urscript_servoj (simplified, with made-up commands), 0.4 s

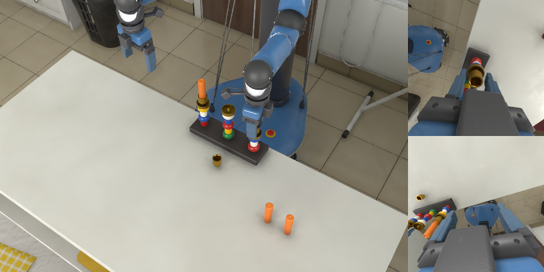R joints -21 48 66 0 -114 21, 638 2 261, 0 0 -100, 0 -100 0, 94. L joints 19 22 87 0 -109 89, 537 372 130, -1 1 -100, 95 30 0, 45. Torso joints 722. Camera 1276 889 1217, -44 -44 -78, -67 74 -4
right: servoj([-0.3723, 0.8357, 1.1517, -0.0001, -1.9877, 0.3723])
right: rq_move(0)
left: servoj([0.3253, 0.3879, 1.5191, -0.0082, -1.9100, 1.5467])
left: rq_move(134)
set_torso([0.722])

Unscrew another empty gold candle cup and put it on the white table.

left: servoj([0.3235, 0.3890, 1.5179, -0.0155, -1.9116, 1.0558])
